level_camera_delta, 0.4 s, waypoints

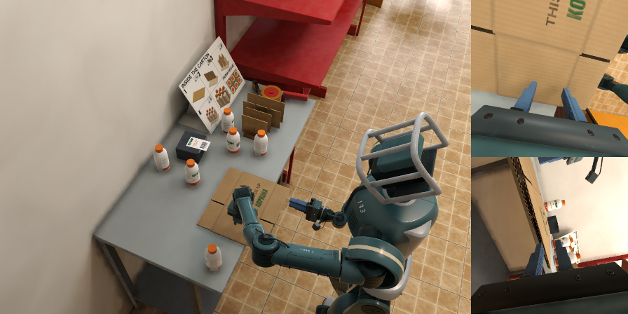R 226 1547 994, -91 0 42, 0 -100 0, 24. L 12 1522 876, 1 100 1, 91 0 -42, 49. Base. Camera 2432, -1 78 63, 100 1 0

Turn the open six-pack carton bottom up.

R489541483500500500500 L521501558499500500500 B500500500
